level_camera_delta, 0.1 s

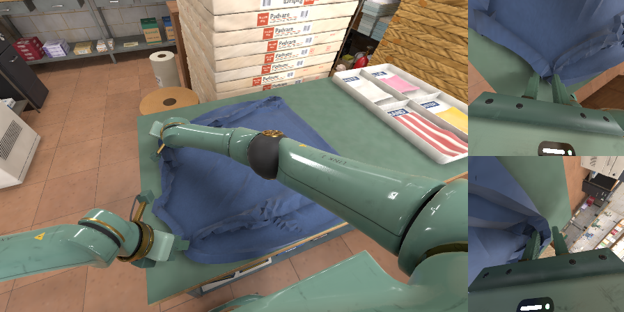R -265 497 517, -51 62 60, -80 -60 -6, 25. L -136 501 137, 37 91 21, 91 -29 -30, 25. Base. Head -20 50. Camera 1352, 0 77 64, 100 0 0

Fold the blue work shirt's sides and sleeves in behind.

R502493498 L498494500500500500503 B500500500
